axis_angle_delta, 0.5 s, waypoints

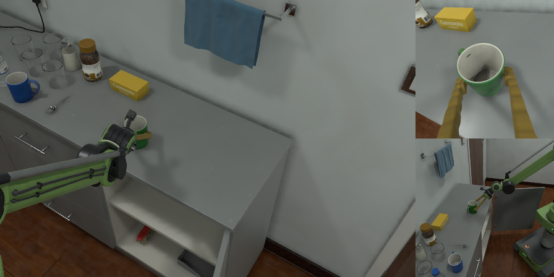R 742 -382 857, 72 -21 -67, -28 -96 0, 74. Camera -288 -367 1893, 67 -18 -72, -22 -97 3

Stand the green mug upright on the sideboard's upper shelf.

position: -1.8 -0.1 5.1; rotation: 0.05 0.26 -0.96 1.5; gripper: 6.4
